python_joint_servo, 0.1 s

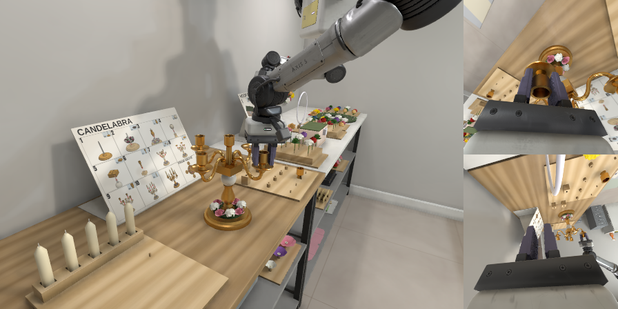R joints -38 23 12 140 52 -79 -49, 222 -255 300, 28 49 -82, -86 50 0, 15. L joints 4 76 -53 120 47 -58 -34, 260 401 218, 1 -1 -100, 99 12 1, 29. Torso joints 634. Base. Camera 333 1071 473, 1 -94 -34, -100 -2 2
right.servo_j([-0.671, 0.402, 0.204, 2.443, 0.908, -1.371, -0.859])
right.gripper.move(0.015)
left.servo_j([0.070, 1.323, -0.932, 2.089, 0.826, -1.013, -0.588])
left.gripper.move(0.029)
torso.move(0.634)
base.move(0.000, 0.000, 0.000)

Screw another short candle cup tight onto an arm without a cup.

left.servo_j([0.072, 1.325, -0.936, 2.090, 0.825, -1.010, -0.616])
left.gripper.move(0.024)
